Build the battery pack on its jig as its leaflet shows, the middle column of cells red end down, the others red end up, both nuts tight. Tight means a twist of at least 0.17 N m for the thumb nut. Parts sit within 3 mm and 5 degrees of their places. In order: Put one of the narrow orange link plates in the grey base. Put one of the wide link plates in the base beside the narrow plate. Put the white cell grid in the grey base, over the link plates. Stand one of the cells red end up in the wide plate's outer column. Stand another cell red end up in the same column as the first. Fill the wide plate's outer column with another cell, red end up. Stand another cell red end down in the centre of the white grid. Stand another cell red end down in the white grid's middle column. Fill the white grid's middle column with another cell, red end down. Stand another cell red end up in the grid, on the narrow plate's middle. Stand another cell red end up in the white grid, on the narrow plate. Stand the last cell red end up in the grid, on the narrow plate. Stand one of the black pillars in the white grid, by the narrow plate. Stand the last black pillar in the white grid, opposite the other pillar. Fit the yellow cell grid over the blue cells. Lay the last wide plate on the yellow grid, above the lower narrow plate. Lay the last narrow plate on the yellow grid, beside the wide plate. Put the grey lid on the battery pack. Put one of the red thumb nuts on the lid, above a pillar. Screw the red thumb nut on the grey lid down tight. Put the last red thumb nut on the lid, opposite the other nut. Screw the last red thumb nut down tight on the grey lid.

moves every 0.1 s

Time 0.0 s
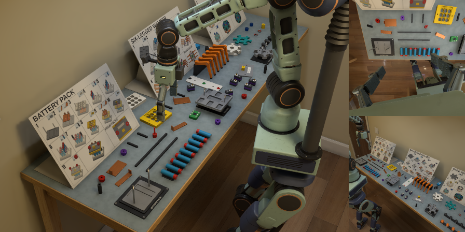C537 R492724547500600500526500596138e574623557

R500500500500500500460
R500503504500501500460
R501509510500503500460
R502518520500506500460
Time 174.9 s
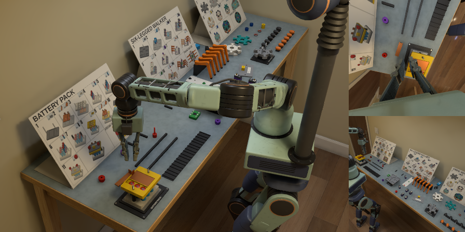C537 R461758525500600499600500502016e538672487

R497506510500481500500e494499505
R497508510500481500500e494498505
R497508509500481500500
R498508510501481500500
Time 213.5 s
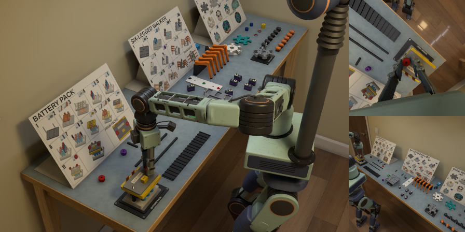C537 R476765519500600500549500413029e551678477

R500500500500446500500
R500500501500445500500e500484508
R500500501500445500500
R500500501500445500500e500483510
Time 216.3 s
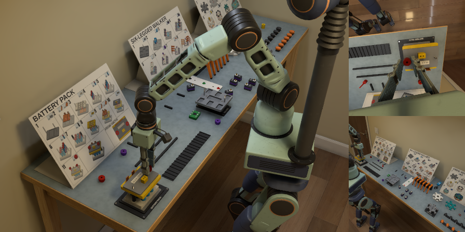C537 R476765519500600500463500407029e542638522

hold
R500500499500505500484
R500500500500511500500
R500500500500528500500e503503490
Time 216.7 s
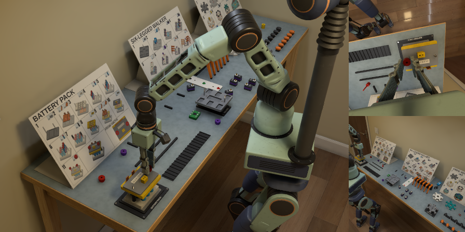C537 R476765519500600500451500413023e543638521

R500500500500546500500
R500500500500554500500e505506482
R500500500500555500500
R500500500500555500500e505508481
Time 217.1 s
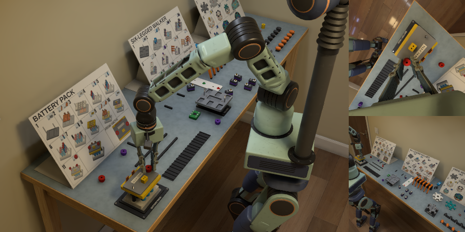C537 R476765519500600500403500474023e544641514

R500500500500555500500
R500500500500555500500e505510479
R500500499500554500500
R500500499500555500500e505513479
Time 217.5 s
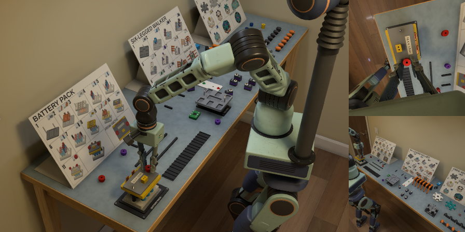C537 R476765519500600500416500555023e546645506

R500500499500555500500
R500500499500555500500
R500500499500554500500e504516480
R500500499500555500500
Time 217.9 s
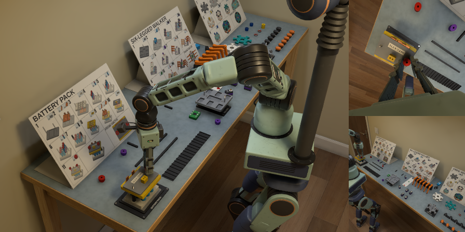C537 R476765519500600500484500599023e548651497

R500500499500555500500e503517480
R500500499500555500500
R500500499500555500500e502519482
R500500499500555500500
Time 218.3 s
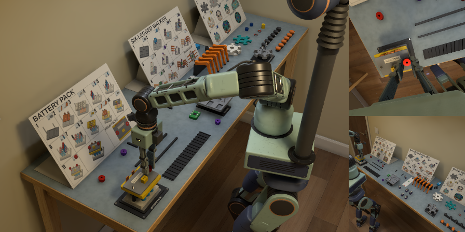C537 R476765519500600500562500578023e550658489

R500500499500556500500e502519485
R500500500500554500500
R500500500500554500500e501519487
R500500500500556500500
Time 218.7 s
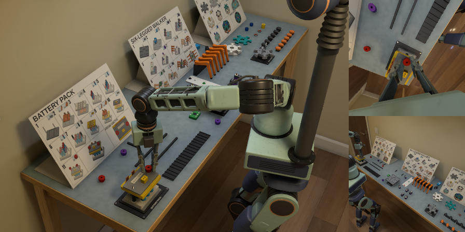C537 R476765519500600500600500507023e551666483

R500500500500555500500e500519489
R500500500500555500500
R501500499500555500500e502517490
R501500499500555500500
